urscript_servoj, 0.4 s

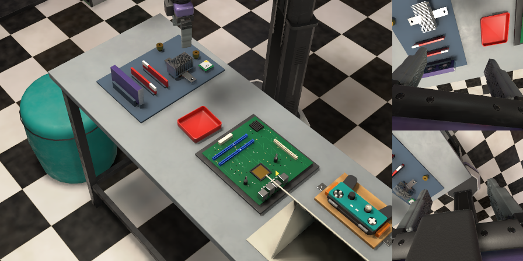R joints 146 -5 31 68 15 -97 60, 544 -41 333, 0 0 -100, 0 -100 0, 94. L joints 165 -9 -26 109 37 -73 -11, 437 369 277, 0 0 -100, 0 100 0, 94. Torso joints 780. Base. Camera 733 1596 1325, -17 -62 -76, -96 27 0
servoj([2.5409, -0.0811, 0.5459, 1.1786, 0.2693, -1.6855, 1.0538]) # right
rq_move(0) # right
servoj([2.8837, -0.1595, -0.4582, 1.9075, 0.6432, -1.2769, -0.1982]) # left
rq_move(0) # left
set_torso([0.780])
set_base([0.000, 0.000, 0.0000])

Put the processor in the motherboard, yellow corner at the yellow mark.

servoj([2.5374, -0.0829, 0.5458, 1.1727, 0.2707, -1.6892, 1.0548]) # right
servoj([2.8597, -0.0932, -0.3918, 1.8877, 0.5826, -1.3350, -0.1789]) # left
set_base([0.000, 0.000, 0.0001])
